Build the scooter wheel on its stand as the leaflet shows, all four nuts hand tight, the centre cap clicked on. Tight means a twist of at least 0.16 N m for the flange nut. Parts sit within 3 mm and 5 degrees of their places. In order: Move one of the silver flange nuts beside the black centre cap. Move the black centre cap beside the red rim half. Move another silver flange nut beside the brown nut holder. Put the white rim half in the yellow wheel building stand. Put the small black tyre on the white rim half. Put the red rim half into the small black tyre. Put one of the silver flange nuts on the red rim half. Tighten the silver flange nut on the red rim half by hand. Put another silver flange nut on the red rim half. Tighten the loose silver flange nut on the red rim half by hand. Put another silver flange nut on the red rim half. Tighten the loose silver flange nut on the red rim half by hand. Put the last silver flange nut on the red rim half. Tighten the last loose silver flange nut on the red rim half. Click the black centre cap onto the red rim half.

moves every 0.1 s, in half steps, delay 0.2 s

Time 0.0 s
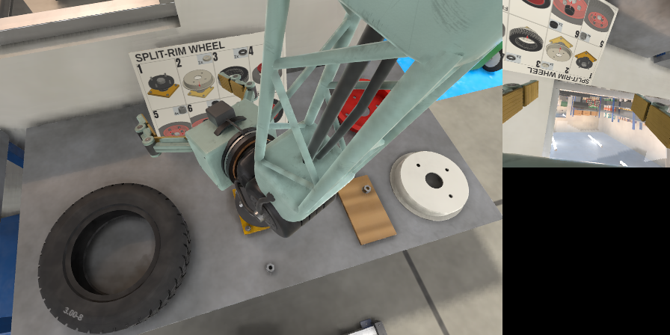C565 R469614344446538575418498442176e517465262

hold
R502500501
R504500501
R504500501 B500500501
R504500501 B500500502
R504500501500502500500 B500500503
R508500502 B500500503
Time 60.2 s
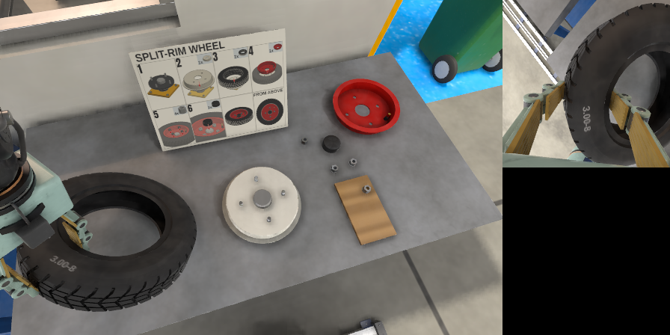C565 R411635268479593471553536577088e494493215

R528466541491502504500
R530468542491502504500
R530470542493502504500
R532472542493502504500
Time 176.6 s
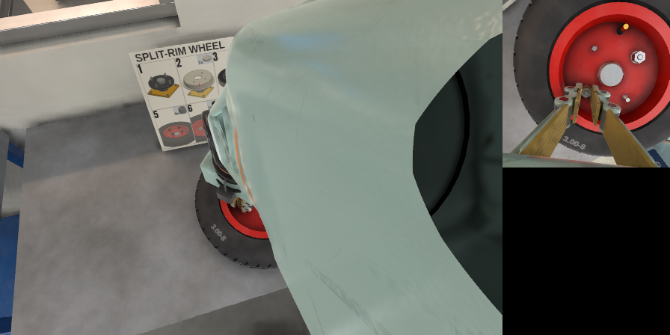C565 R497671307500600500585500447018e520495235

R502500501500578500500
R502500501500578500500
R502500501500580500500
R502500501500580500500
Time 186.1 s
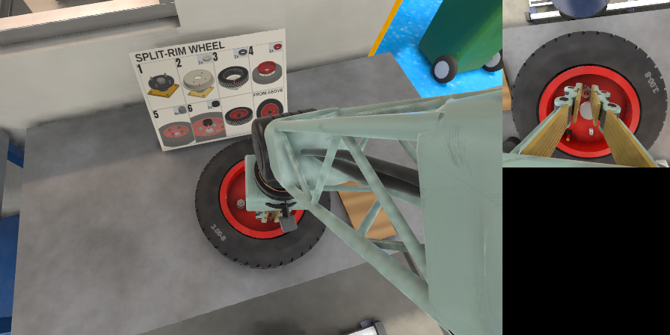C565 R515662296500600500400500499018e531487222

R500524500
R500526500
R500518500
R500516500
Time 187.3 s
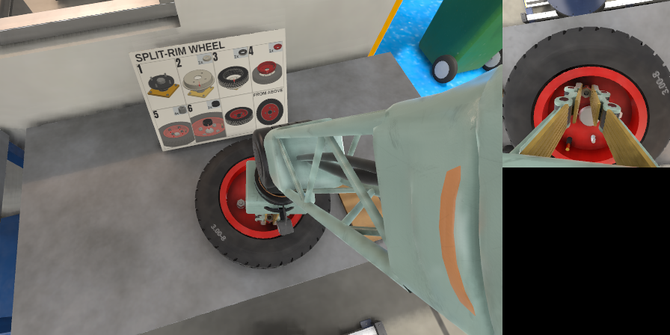C565 R515669296500600500400500509018e530490228

R502500501500582500500
R502500501501582498500
R504500501501582498500
R504500501500582500500
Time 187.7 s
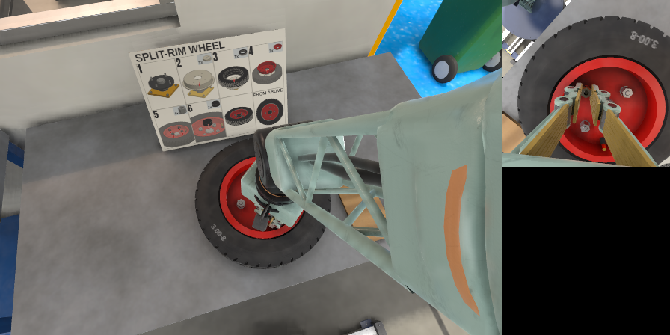C565 R515669296500600500425500566018e530490227

R504500501500582500500
R504500501501582498500
R504500501501580498500
R504500499500580500500
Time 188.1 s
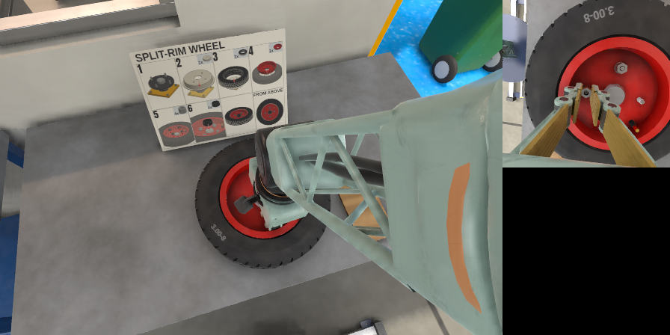C565 R515669296499600500478500597018e530490227

R504500499500580500500
R504500499501580498500
R504500499499578498500
R504500499498578499500
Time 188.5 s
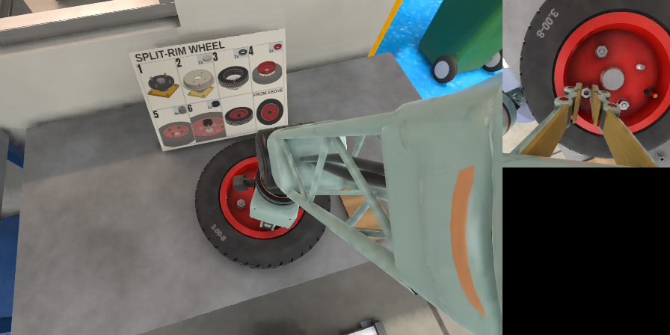C565 R515669296499600500538500593018e531490227

R504500499500578500500
R505500497501580498500
R505500497499580498500
R505500497498578499500
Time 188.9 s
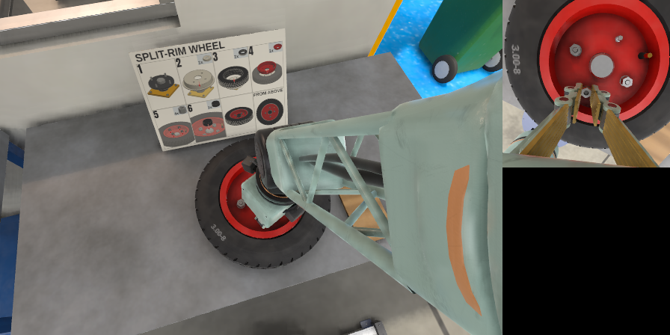C565 R515669296499600500583500555018e531490227

R503500497498578499500
R503500497500580500500
R503500497500580500500
R503500497498578499500
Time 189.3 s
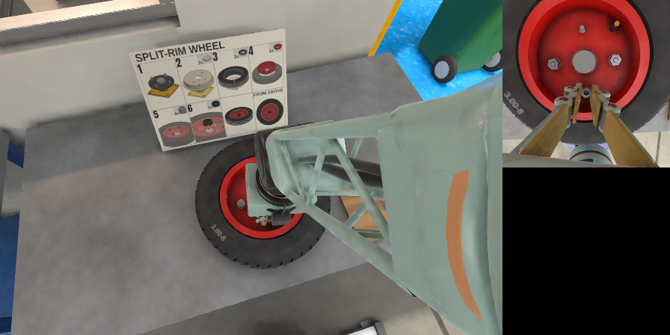C565 R515669296500600500600500498018e530490227

R503500497498578499500
R503500497498580499500
R503500497498580499500
R501500496498580499500
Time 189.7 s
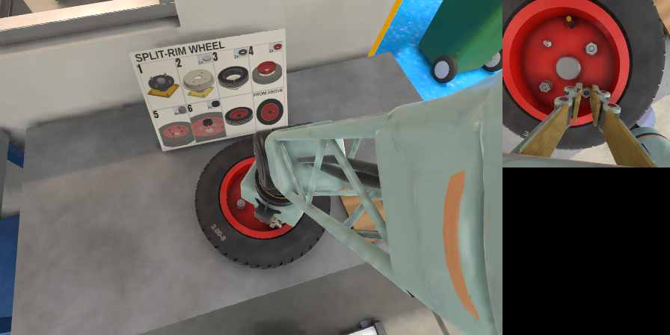C565 R515669296500600501581500442018e530490227

R501500496500578500500
R501500496500578500500
R501500496500578500500
R501500498498580499500
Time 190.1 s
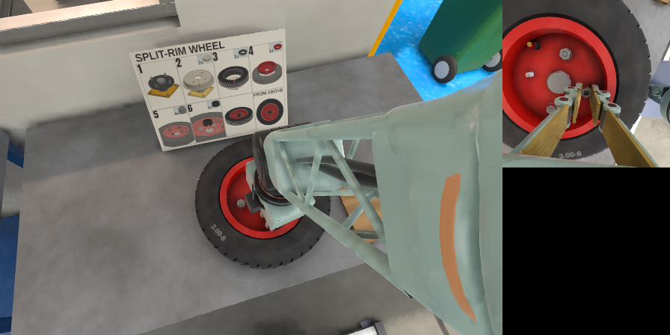C565 R515669296500600501534501406018e530490227

R501500498498580501500
R501500498499578502500
R501500498500578500500
R501500498500578500500
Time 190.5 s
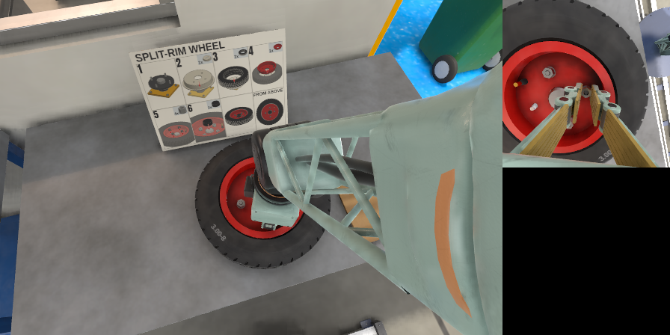C565 R515669296500600500474500403018e530490228

R501500498500578500500
R500500500500578500500
R500502500498564499514
R500500500500532500508
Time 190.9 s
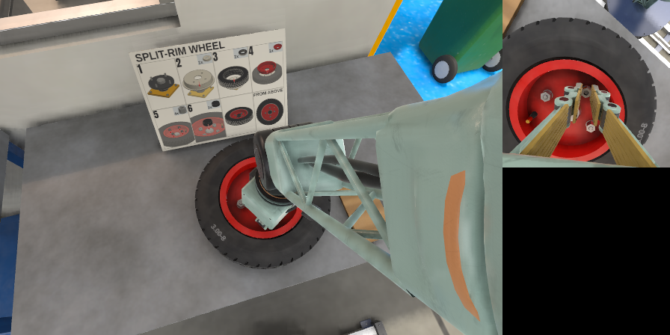C565 R515669296500600501424500435018e530490227

R500500500500508500500
hold
R500502500500482500500
R500500500500450500500
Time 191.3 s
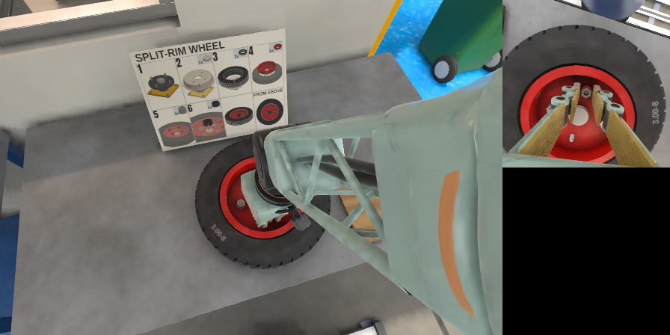C565 R515669296500600500408500461027e530490228

R500500500500428500500
R500500500500420500500
R500500500500420500500
R500500500500420500500
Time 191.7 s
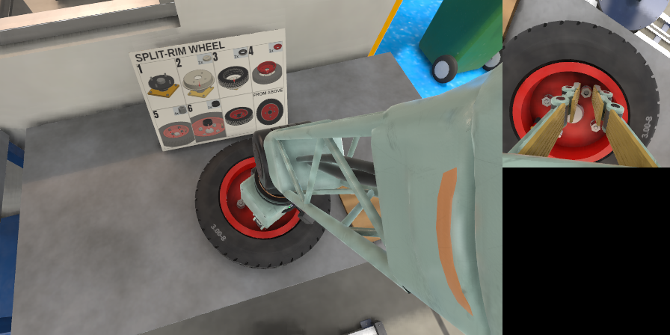C565 R515669296500600500426500433027e530490228

R500500500500418500500
R500500500500420500500
R500500500500420500500
R500500500500420500500
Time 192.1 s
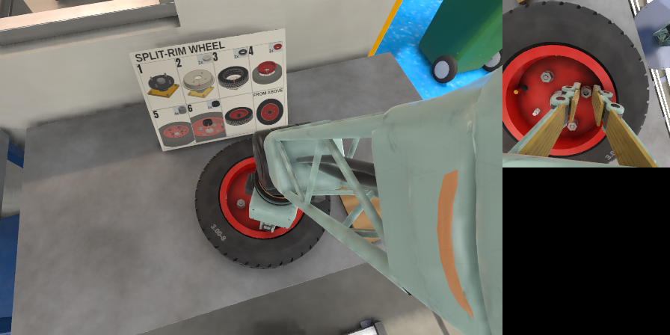C565 R515669296500600500479500402027e530490228

R500500500500420500500
R500500500500420500500
R500500500500420500500
R500500500498420499500
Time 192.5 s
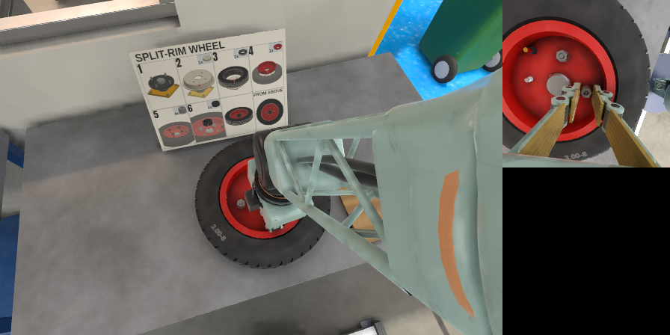C565 R515669296500600500539500408027e530490227

R500500500498420499500
R500500500500420500500
R501500498500420500500
R500500500500420500500
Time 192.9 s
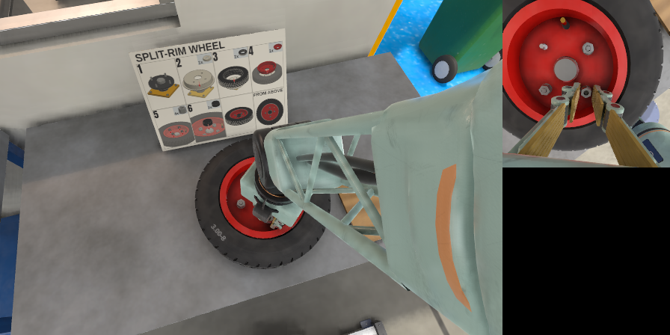C565 R515669296500600500586500448027e530490228

R500500500500420500500
R500500500500420500500
R500500500500420500500
R500500500500420500500
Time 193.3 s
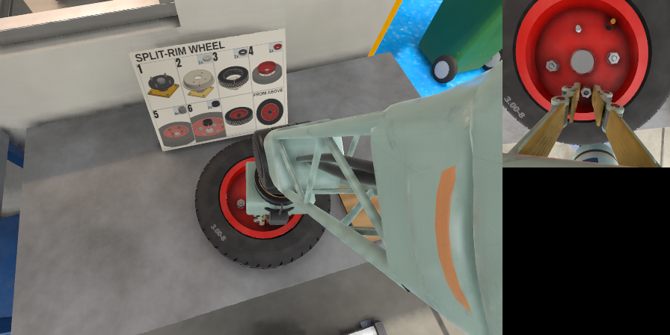C565 R515669296500600500600500508027e530490228

R500500500500420500500
R500500500500420500500
R500500500500420500500
R500500500500420500500
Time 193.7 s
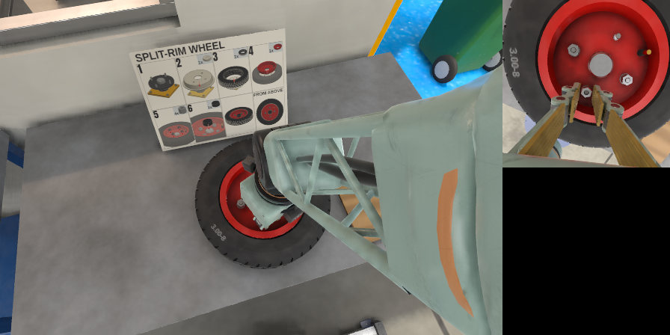C565 R515669296500600500577500564027e530490228

R502500501500420500500
R502500501500420500500
R500500500500420500500
R500500500500420500500
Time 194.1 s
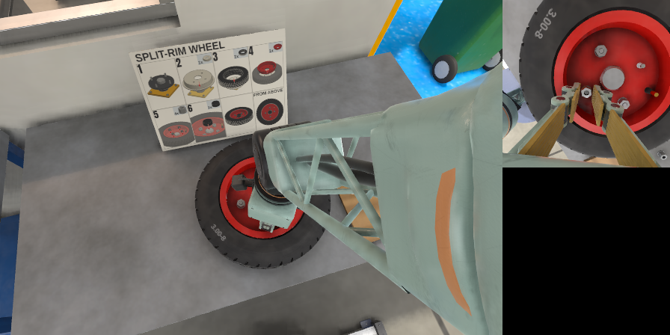C565 R515669296500600500525500597027e530490228

R500500500500420500500
R500500500500420500500
R500500500500420500500
R500500500500422500500
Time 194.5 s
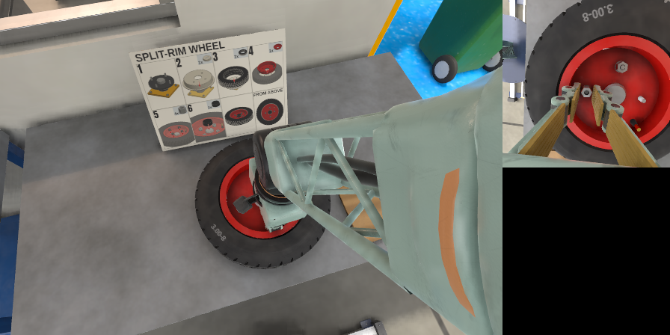C565 R516669296500600500465500594027e530490228

R500500500500442500500
R500500500500474500500
hold
R500500500500502500483
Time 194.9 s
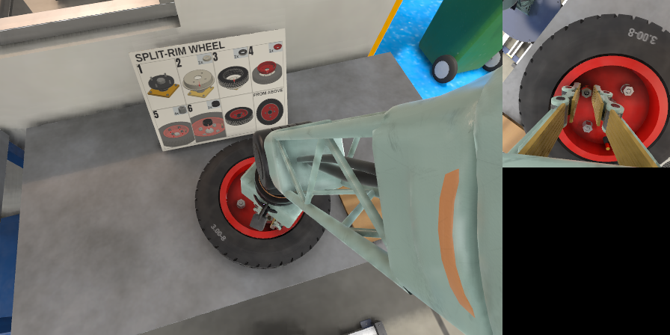C565 R515669296500600500421500561027e530490228

hold
hold
hold
hold
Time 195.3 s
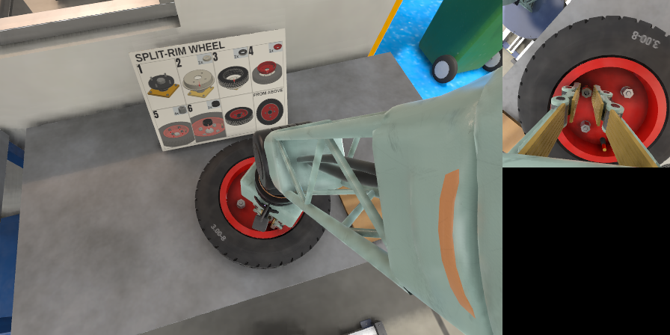C565 R515669296500600500419500559025e530490228

hold
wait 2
R501500498500534500500
R501500498500568500500
R501500498500580500500
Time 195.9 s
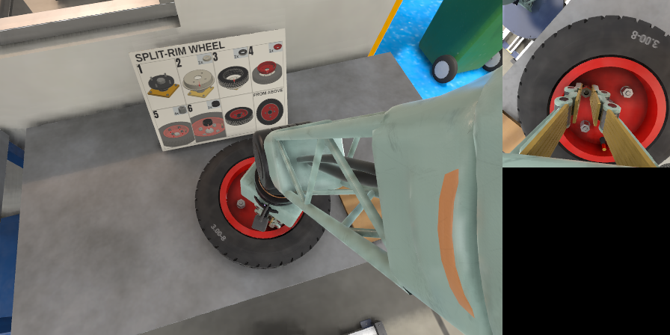C565 R515669296500600500420500559018e530490228

R501500498500582500500
R501500498500582500500
R501500498500580500500
R501500498499580502500
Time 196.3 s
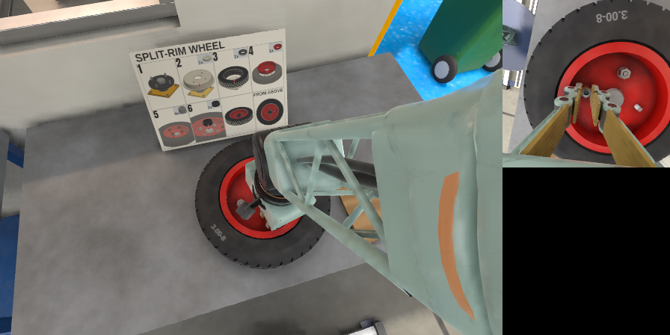C565 R515669296500600500464500593018e530490227

R500500500500582500500
R500500500500582500500
R500500500500580500500
R500500500499580502500
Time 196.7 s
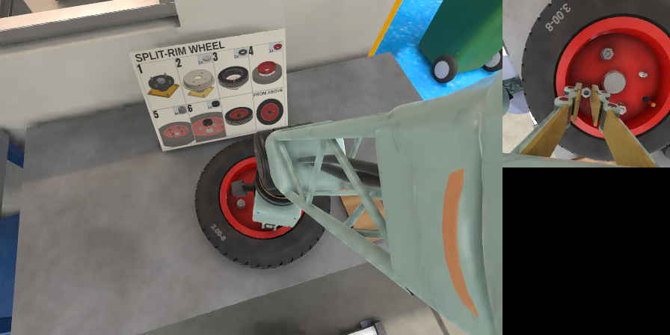C565 R515669296500600500525500597018e530490227

R500500500500580500500
R500500500500580500500
R500500500500580500500
R500500500500580500500
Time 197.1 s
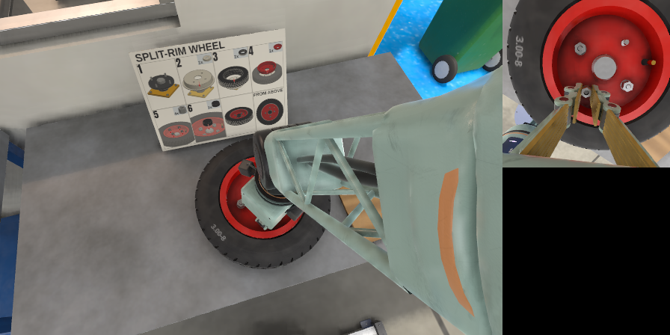C565 R515670296500600500577500564018e530490228

R502500501500580500500
R502500501500580500500
R502500501500580500500
R502500501500580500500
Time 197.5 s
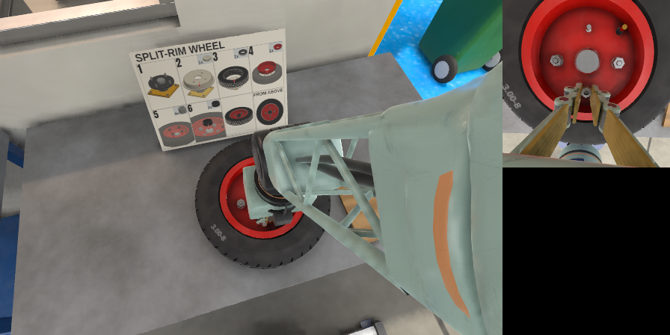C565 R515670296500600500600500508018e530490228

R502500501500580500500
R502500501500582500500
R502500501500582500500
R502500501501580498500
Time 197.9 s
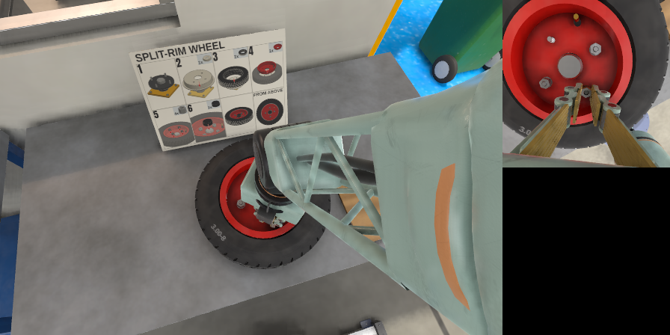C565 R515670296500600500586500449018e530490228

R502500501501580498500
R502500499500580500500
R502500499500580500500
R502500499500580500500
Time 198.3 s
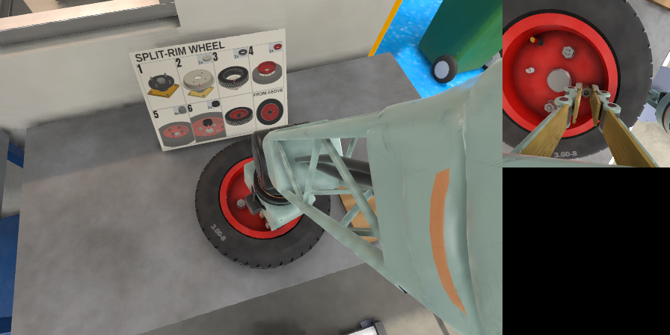C565 R515670296500600500540500408018e530490228

R502500499500580500500
R502500499500580500500
R502500499499580498500
R502500499499580498500
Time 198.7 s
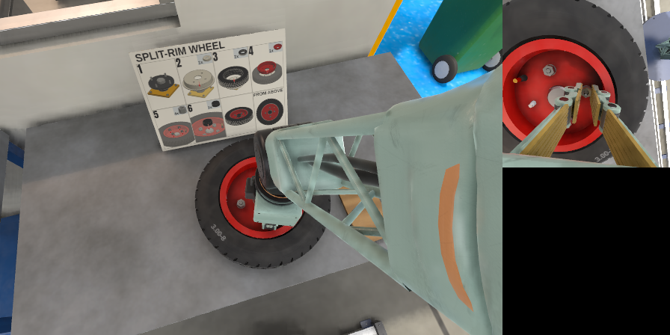C565 R515670296499600500479500402018e530490228

R502500499500580500500
R502500499500580500500
R502500499500570500514
R502500499501538498508
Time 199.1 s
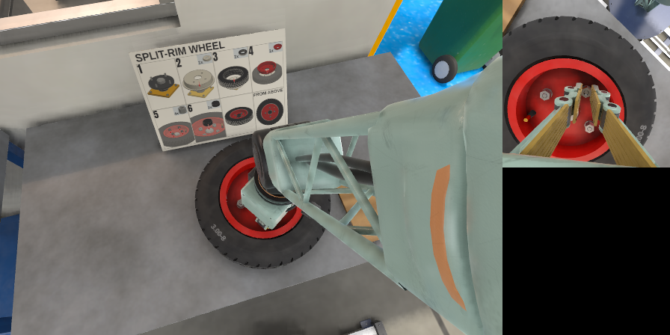C565 R515670296500600500426500432018e530490228

hold
R498502499498500499500
R500500500498490499500
R500500500500458500500
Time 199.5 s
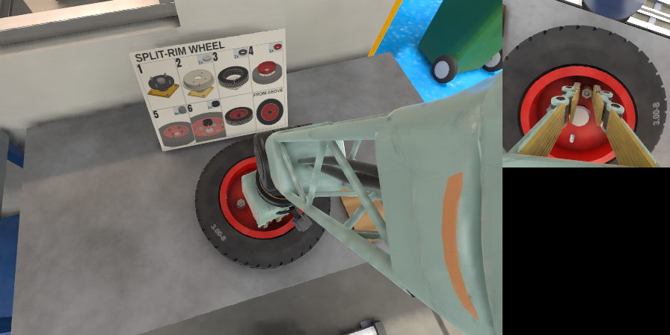C565 R516670296500600501408500460027e530490228

R500500500500430500500
R500500500500420500500
R500500500500420500500
R500500500500420500500
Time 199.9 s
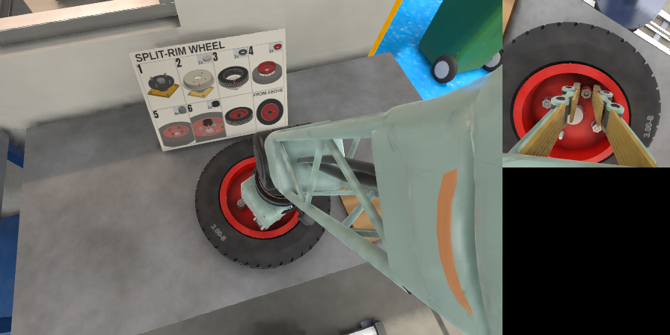C565 R516670296500600500424500436027e530490228

R500500500500418500500
R500500500500418500500
R500500500500420500500
R500500500500420500500
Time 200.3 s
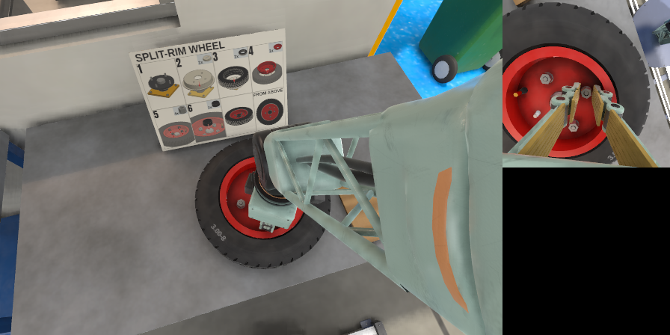C565 R515670296500600500476500403027e530490228

R500500500500422500500
R500500500500422500500
R500500500498420499500
R500500500498418499500
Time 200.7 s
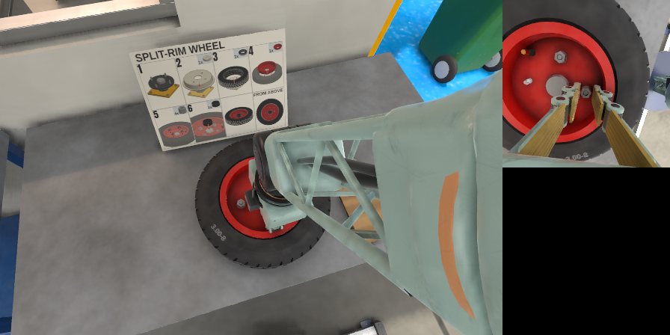C565 R516670296500600500536500407027e530490228

R500500500500420500500
R500500500500420500500
R500500500500420500500
R499502502500420500500
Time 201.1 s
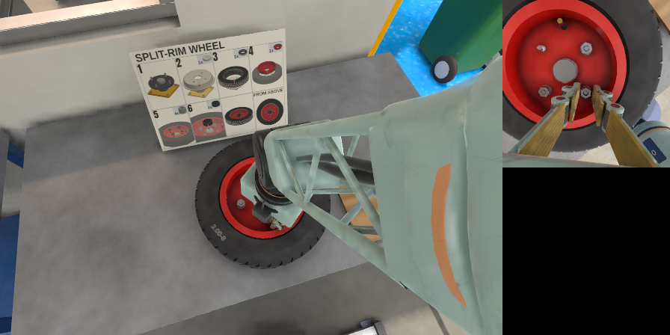C565 R515670296500600500584500445027e530490228

R500500500500420500500
R500498500500420500500
R500500500500420500500
R500500500500420500500
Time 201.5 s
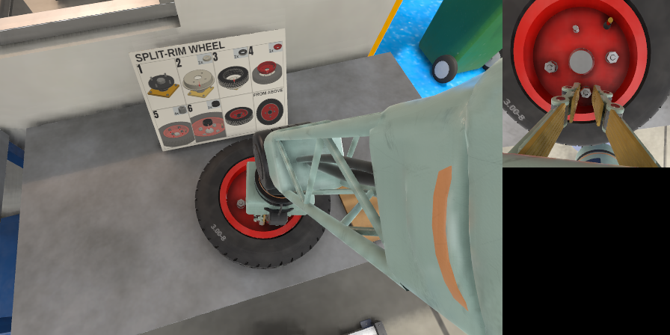C565 R515670296500600500600500505027e530490228

R500500500500420500500
R501500498500422500500
R500500500500420500500
R500500500500420500500
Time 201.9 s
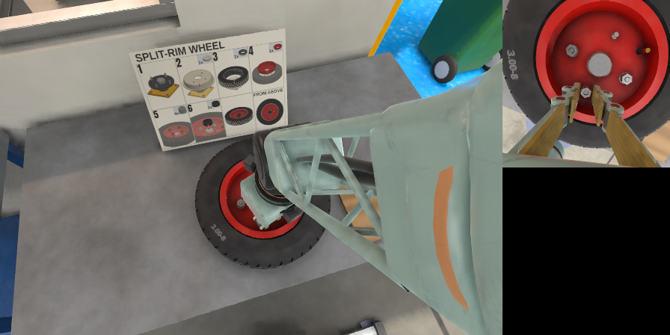C565 R515670296500600500579500562027e530490228

R500500500500420500500
R500500500500420500500
R500500500500420500500
R500500500500420500500
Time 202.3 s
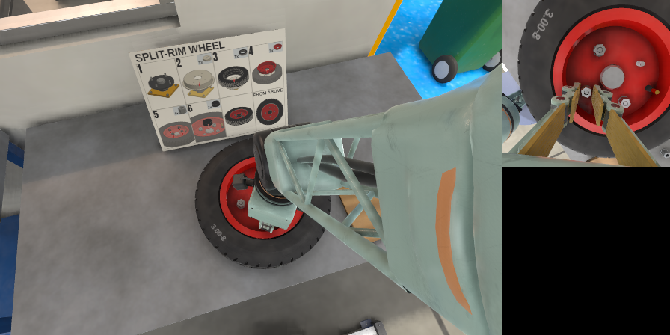C565 R515670296500600500528500596027e530490228

R500500500500420500500
R500500500500420500500
R500500500500420500500
R500500500500420500500
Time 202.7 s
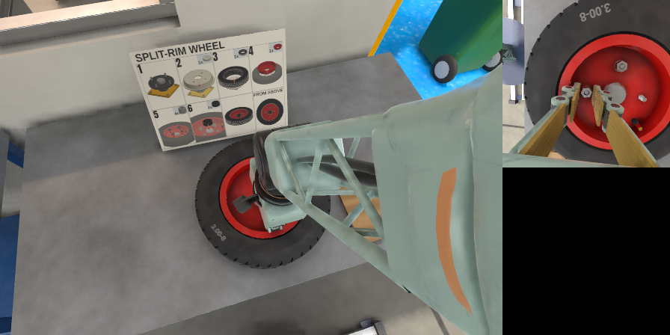C565 R515670296500600500467500595027e530490228

R500500500500436500500
R500500500500468500500
hold
hold
